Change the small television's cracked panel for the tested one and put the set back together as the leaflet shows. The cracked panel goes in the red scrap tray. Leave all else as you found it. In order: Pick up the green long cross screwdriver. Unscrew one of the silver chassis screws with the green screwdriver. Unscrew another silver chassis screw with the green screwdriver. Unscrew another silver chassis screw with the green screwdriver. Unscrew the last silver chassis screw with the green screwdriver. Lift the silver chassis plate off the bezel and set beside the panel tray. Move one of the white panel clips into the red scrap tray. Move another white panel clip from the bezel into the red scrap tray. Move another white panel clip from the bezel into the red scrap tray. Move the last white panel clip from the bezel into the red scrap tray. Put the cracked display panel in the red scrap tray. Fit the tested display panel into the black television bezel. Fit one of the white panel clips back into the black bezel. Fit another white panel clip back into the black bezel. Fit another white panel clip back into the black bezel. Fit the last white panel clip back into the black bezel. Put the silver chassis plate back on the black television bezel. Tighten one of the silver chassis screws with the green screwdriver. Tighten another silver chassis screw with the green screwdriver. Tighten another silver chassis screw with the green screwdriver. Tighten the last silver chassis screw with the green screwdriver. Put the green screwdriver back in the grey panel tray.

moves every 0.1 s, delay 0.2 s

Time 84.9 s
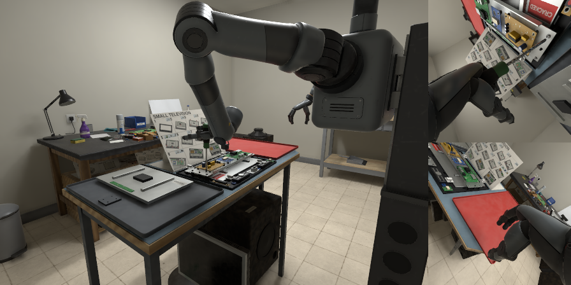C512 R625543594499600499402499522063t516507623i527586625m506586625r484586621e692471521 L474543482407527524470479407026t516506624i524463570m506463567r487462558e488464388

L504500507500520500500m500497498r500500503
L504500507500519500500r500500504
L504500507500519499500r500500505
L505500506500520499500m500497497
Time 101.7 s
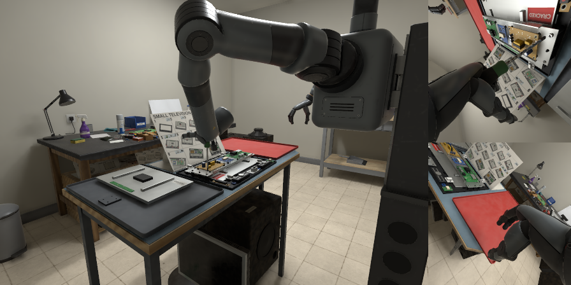C512 R625543594499600499402499522063t516507623i527586625m506586625r484586621e692470521 L476542487418526550444480419027t516506624i524463570m506461567r487462560e490467377

L505501505500519499500e501492502
L504501505499519499500e500483512
L504500506499519499500e499479519
L505500506499518499500e499479523
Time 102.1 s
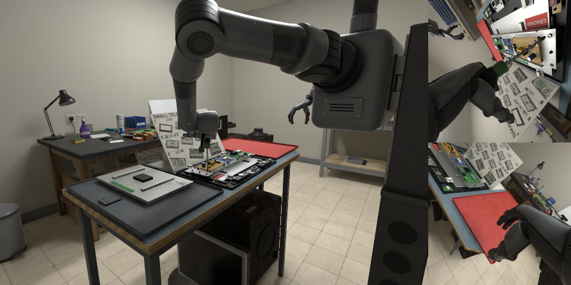C512 R625543594499600499402499522063t516507623i527586625m506586625r484586621e692471521 L479542490435525572424480438027t516506624i524463570m506461567r487462560e491466375

L507500504499519500500i500499499m500497496r500500498
L507501503498519500500i500499498m500498496
L507500503499518499500i500498498m500498495r500500497
L508500503499518499500
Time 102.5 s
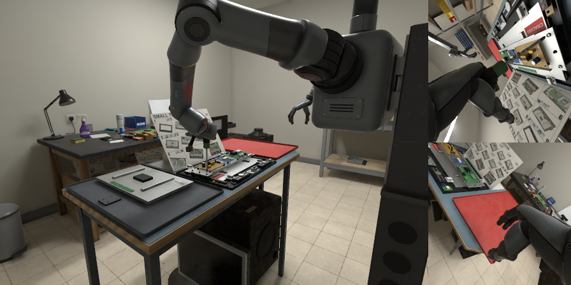C512 R625543594499600499402499522063t516507623i527586625m506586625r484586621e692471521 L482542492458525587410480462027t516506624i524463570m506461567r487463560e490458384

L509500502499519500500m500498494
L508500501500519500500r500499500
L508500500500518500500
L508499500500518500500
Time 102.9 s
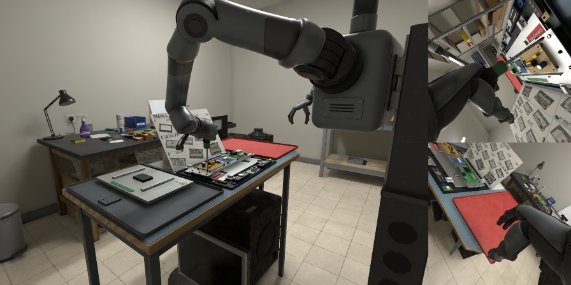C512 R625543594499600499402499522063t516507623i527586625m506586625r484586621e692471521 L487543494484526595403480489028t516506624i524462569m506461566r487463558e490455393

L507499500500518500500
L507500500500519500500
L507499500500519500500
L507499499500518500500
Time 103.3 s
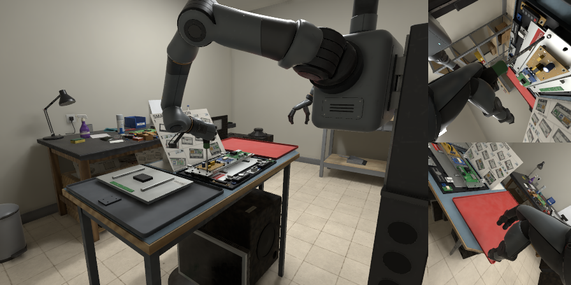C512 R625543594499600499402499522063t516507623i527586625m506586625r484586621e692471521 L491543494511526596403480517028t516506624i524462569m506461566r487462559e490456402

L507501497500518500500
L507501496500518500500
L507501497500518500500
L507501497500519500500
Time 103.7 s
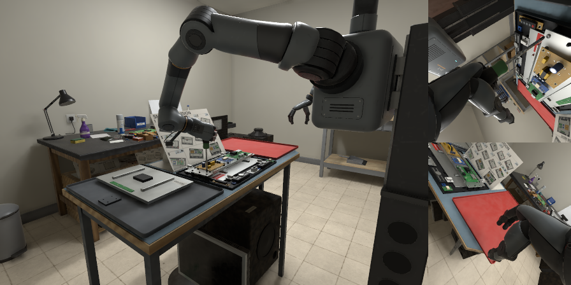C512 R625543594499600499402499522063t516507623i527586625m506586625r484586621e692471521 L495543493538526589412480543028t516506624i524462569m506461566r487462559e490459410

L506501496500519500500
L505500496500518500500e507507525
L505500495500517500500e510504527
L505500495500516501500e510504526
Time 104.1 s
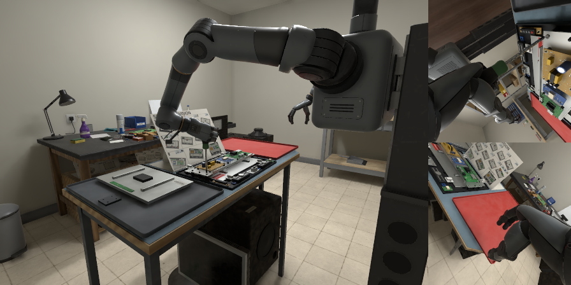C512 R625543594499600499402499522063t516507623i527586625m506586625r484586621e692471521 L499543490561526575428480566028t516506624i524462569m506461566r487462559e492463419

L504500496500512501500e508504519
L502499497500508500500e506502513
L501499498500504500500
hold
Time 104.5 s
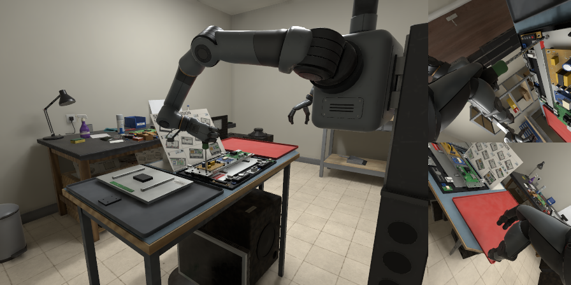C512 R625543594499600499402499522063t516507623i527586625m506586625r484586621e692471521 L501543488575526560443480580028t516506624i524462569m506461566r487462559e496465430

hold
hold
L501500500
L502500500501501500500
L502501500
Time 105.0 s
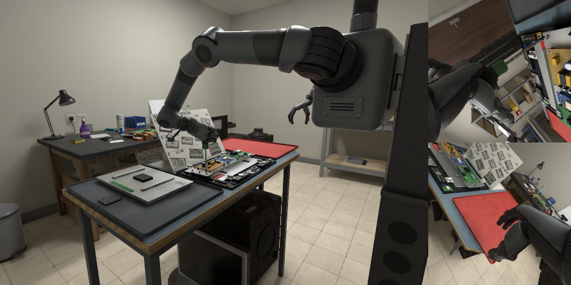C512 R625543594499600499402499522063t516507623i527586625m506586625r484586621e692470521 L502543488577526559445480581028t516506624i524462569m506461566r487462559e496465431

L502501500501500500500
L501502500
L500502500
L501503500
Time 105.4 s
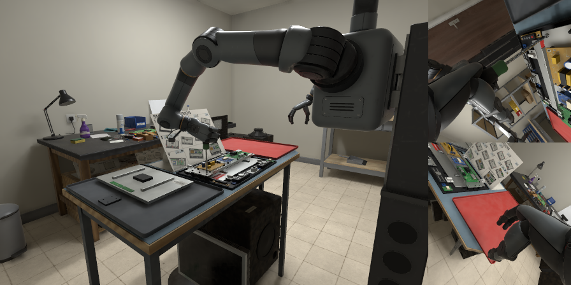C512 R625543594499600499402499522063t516507623i527586625m506586625r484586621e692470521 L502543488577525558446479581028t516506624i524462569m506461566r487462559e496465431

L500503501500499501500
L499502501500496501500
L498500502500491500500
L496501503500486499500
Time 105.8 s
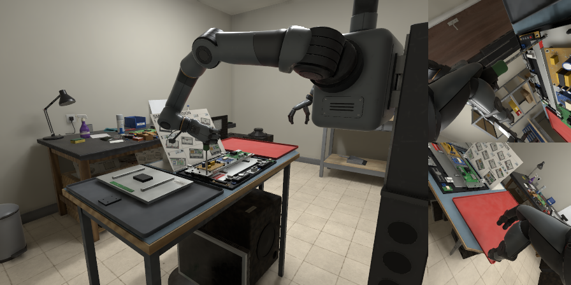C512 R625543594499600499402499522063t516507623i527586625m506586625r484586621e692470521 L502545488577525559445478581028t516506624i524462569m506461566r487462559e496466431

L494501505500483500500
L493501505500482500500
L493502505501481500500m500498498r500500501
L492501505501481500500m500497497
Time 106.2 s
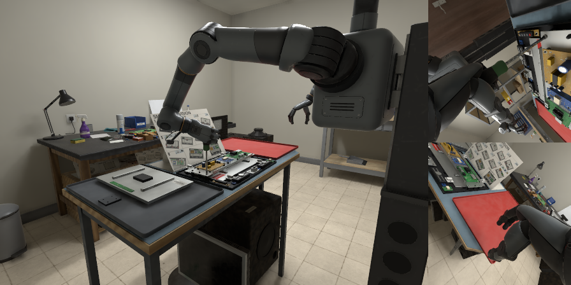C512 R625543594499600499402499522063t516507623i527586625m506586625r484586621e692470521 L500545490564526572431478569028t516506624i524462569m506461566r487462559e495463427

L492501504500481499500
L492501503500481499500
L492501502501481500500m500498495r500500499
L492500501501481500500m500499494r500500498
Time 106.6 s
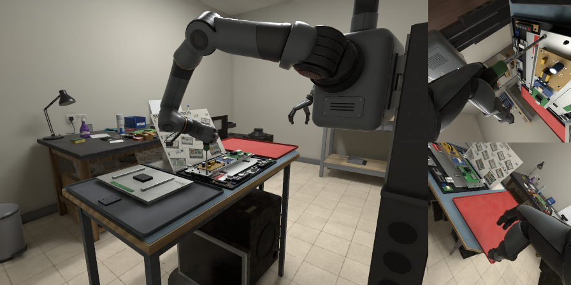C512 R625543594499600499402499522063t516507623i527586625m506586625r484586621e692470521 L496545493541526587414478547028t516506624i524462569m506460567r487463560e493458419

L493500501501481499500
L493500501501481500500e496498474
L492500501500481500500e496499471
L492500500500481500500m500498498r500499501
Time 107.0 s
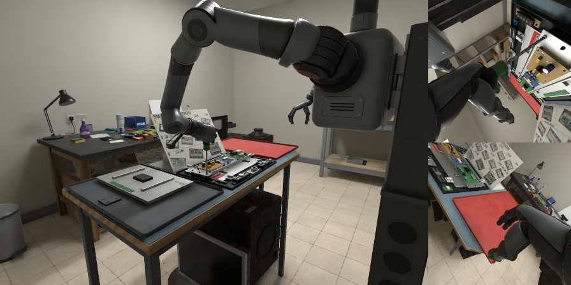C512 R625543594499600499402499522063t516507623i527586625m506586625r484586621e692470521 L492545494514526596405478520028t516506624i524462569m506461566r487463559e492454411

L491500499501481500500m500497497e498501474
L492499498501482500500e498505471
L492499497500482500500e499506471
L492499497500481500500m500498495e499510470
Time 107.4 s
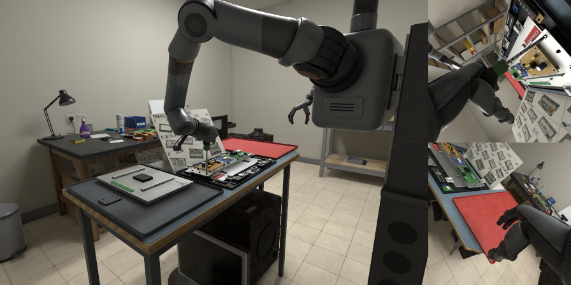C512 R625543594499600499402499522063t516507623i527586625m506586625r484586621e692470521 L487545495486526596403478492028t516506624i524462569m506461567r487462560e490454399

L492499497501481500500m500499494r500500498e499512471
L492499496501481500500e500514474
L493499497501481500500
L493499497500481500500
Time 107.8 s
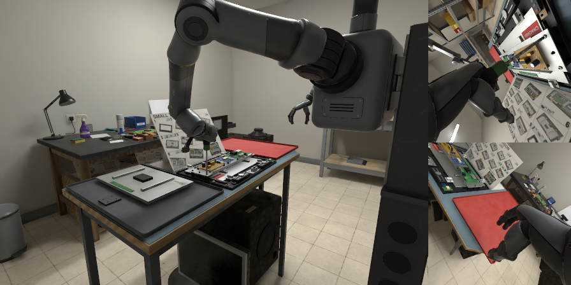C512 R625543594499600499402499522063t516507623i527586625m506586625r484586621e692471521 L483544493460525588409478465028t516506624i524462570m506460567r487462560e490458387

L494499496500482500500m500498498r500500501
L495499495501482500500m500497497
L495499494501482500500
L495500494501482500500m500498495e499507499
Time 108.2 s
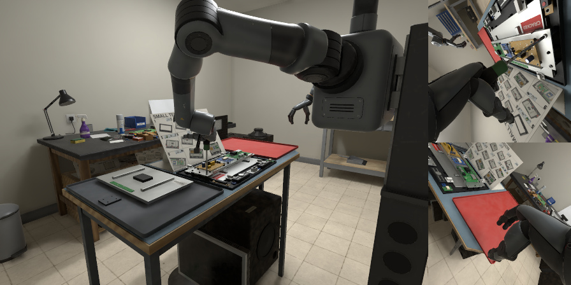C512 R625543594499600499402499522063t516507623i527586625m506586625r484586621e692471521 L479544491437526573423478441028t516506624i524462569m506461566r487463559e490467376

L495501494501481500500r500499499
L495501494500481501500m500499493r500499498
L495501493500481501500
L497500495500487500500
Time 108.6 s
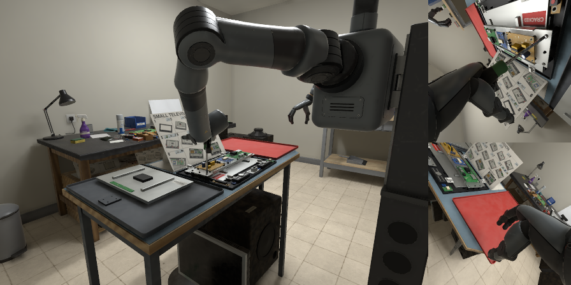C512 R625543594499600499402499522063t516507623i527586625m506586625r484586621e692470521 L476544487420526553441479422028t516506624i524462569m506460567r487462560e490471374

Lm500498498r500501500
L500500499501499501500m500497497r500501501
hold
hold
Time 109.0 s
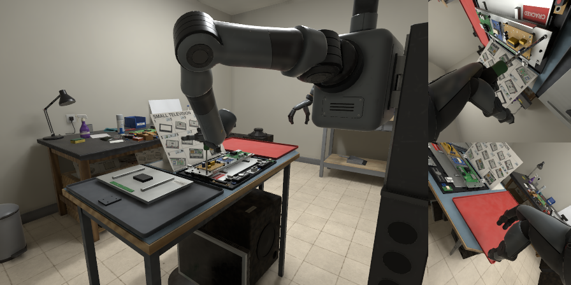C512 R625543594499600499402499522063t516507623i527586625m506586625r484586621e692470521 L474544485411526538456478413028t516506624i524462569m506461566r487462559e489472377

L499500498500492500500m500498495r500499500
L497500495500484500500r500499499
L497500493500481500500
L498499492500481501500e496506518
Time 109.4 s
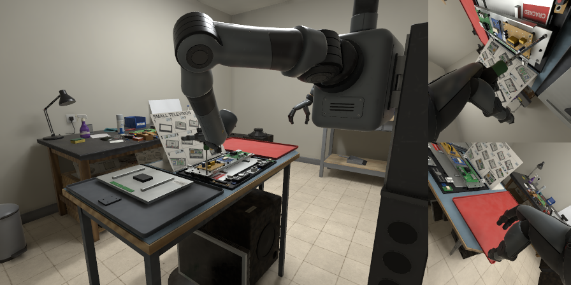C512 R625543594499600499402499522063t516507623i527586625m506586625r484586621e692470521 L474544484409526534461478411028t516506624i524462569m506460567r487463560e489473378

L499500492500481501500e496507521
L500500492500480500500e497509522
L501500491500480500500e497510521
L501500491500480501500e498511522
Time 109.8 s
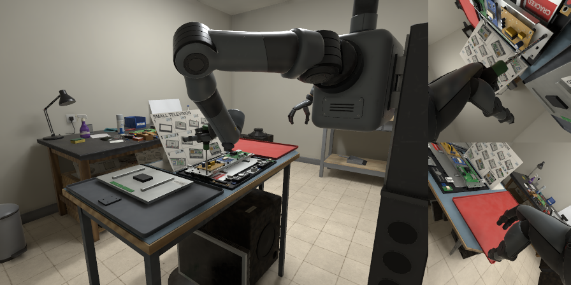C512 R625543594499600499402499522063t516507623i527586625m506586625r484586621e692470521 L473544480404526508487478403028t516506624i524462569m506460567r487462560e487476385

L502500492500480501500
L502500492500480501500
L502501493500481501500
L502501493500481500500
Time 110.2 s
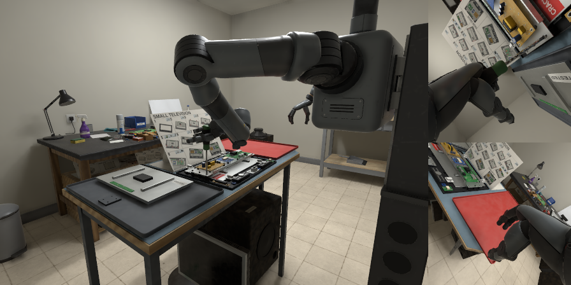C512 R625543594499600499402499522063t516507623i527586625m506586625r484586621e692471521 L473544475406526479515478404028t516506624i524462569m506460567r487462559e487480394

L503500493500480500500
L503500493500480501500
L504499494500480501500e504511520
L505499495500481500500e504504522
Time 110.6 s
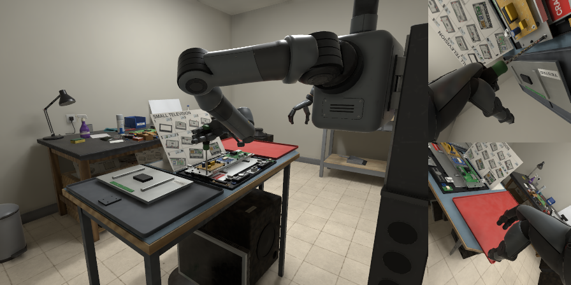C512 R625543594499600499402499522063t516507623i527586625m506586625r484586621e692471521 L475545470415526454542478412028t516506624i524462569m506460567r487462559e487486402

L505499496500483500500e504478532
Re501503499 L505499495500484500500e506460537
L505498495500483501500e509462536
L506498496501482501500e512471533
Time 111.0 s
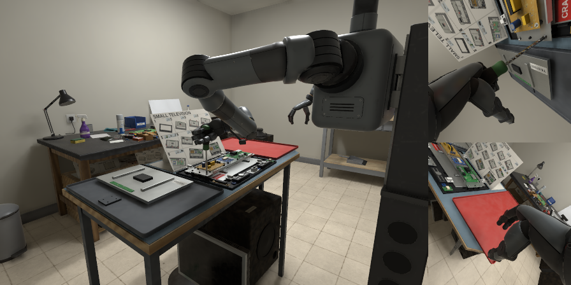C512 R625543594499600499402499522063t516507623i527586625m506586625r484586621e692470521 L477545467431526432564477427028t516506624i524462569m506460567r487462559e489485412

L506499496501481500500e513477529
L506500495501480500500e513483525
L506500495501480500500e512487521
L507499497500481500500e511490519
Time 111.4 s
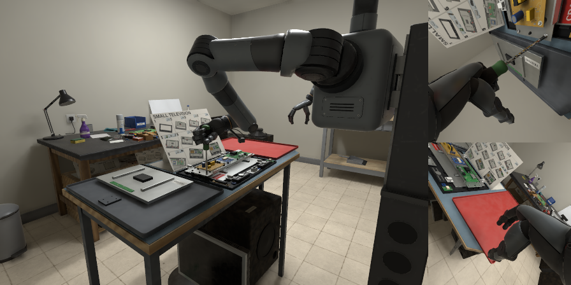C512 R625543595499600499402499522063t516507623i527586625m506586625r484586621e692471521 L481544464451525417581478446028t516506624i524462569m506460567r487462559e493471426

L508499498500481500500e511492517
L508499499501481500500e512493517
L508500500501481500500m500498496e511495515
L508499501500481500500m500498495e511497515
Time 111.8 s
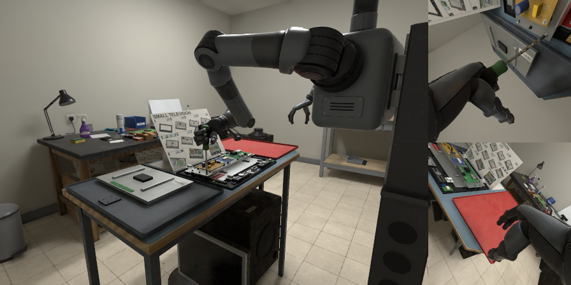C512 R625543594499600499402499522063t516507623i527586625m506586625r484586621e692470521 L485544462477525406593478471028t516506624i524462569m506460567r487462559e498467435

L508500501500481500500e512496514
L507500500501481500500m500498494r500500499e512495514
L507500501501481500500m500499494e513495514
L507501502500482500500m500499493e514498515
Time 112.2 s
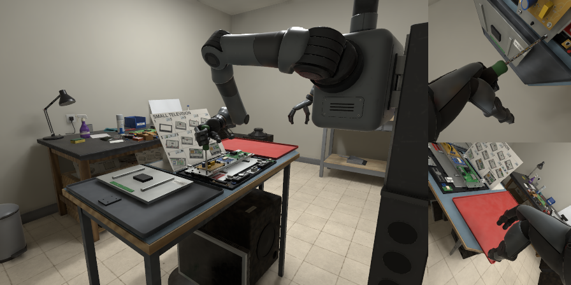C512 R625543594499600499402499522063t516507623i527586625m506586625r484586621e692471521 L490544462505525403598478499028t516506624i524462569m506460567r487462559e503466442

L507501502500482500500e513500513
L507501502501481500500e507504508
L506501503500481500500e505506505
L505500503500483500500e506505507
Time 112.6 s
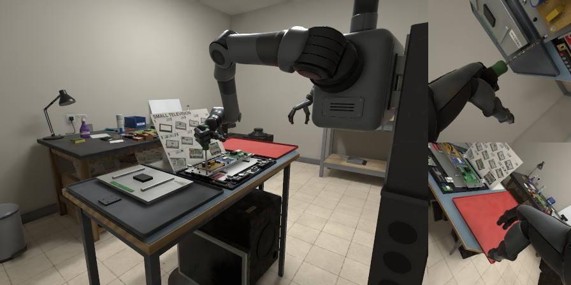C512 R625543594499600499402499522063t516507623i527586625m506586625r484586621e692471521 L494544463532525409594478527028t516506624i524462569m506461566r487463559e509464448

L504500502500486500500e507503507
L503500502500489500500e507502506
L502500502500494500500e505502505
Le502501502
